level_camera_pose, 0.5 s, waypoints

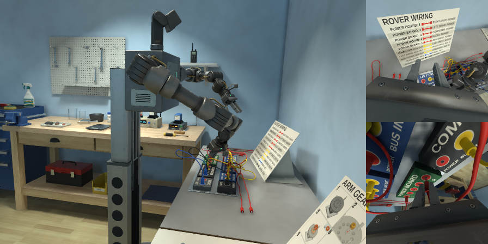R 178 448 1456, -31 82 48, -84 1 -54, 11. L 353 184 1596, 57 70 -42, -59 0 -81, 32. Base. Camera 513, 1 16 99, 100 -3 0
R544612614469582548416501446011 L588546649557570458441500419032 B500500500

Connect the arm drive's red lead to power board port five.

R545615614469582548416501446000
